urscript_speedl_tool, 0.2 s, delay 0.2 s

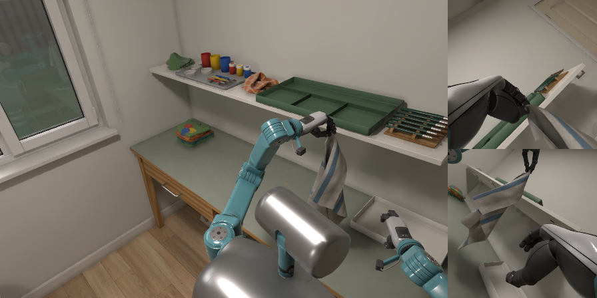R 453 784 692, 11 79 60, 13 -61 78, 60, tips 15 10 125, 21 84 125, 4 84 125. L 309 523 899, 63 71 32, -63 71 -32, 0, tips 15 -46 122, 22 -57 126, 5 -47 121. Base. Camera 1875, -5 52 85, 100 9 0

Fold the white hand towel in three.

speedl(in_tool([0.000, 0.000, 0.000, 0.00, 0.00, 0.00]), a=5) # right
rq_move(96) # right
set_thumb([0.000, 0.000, 0.000]) # right
set_index([0.000, 0.000, 0.000]) # right
set_middle([0.000, 0.000, 0.000]) # right
speedl(in_tool([0.000, 0.000, 0.000, 0.00, 0.00, 0.00]), a=5) # left
rq_move(255) # left
set_thumb([0.000, 0.000, 0.000]) # left
set_index([0.000, 0.000, 0.000]) # left
set_middle([0.000, 0.000, 0.000]) # left
set_base([0.000, 0.000, 0.00])
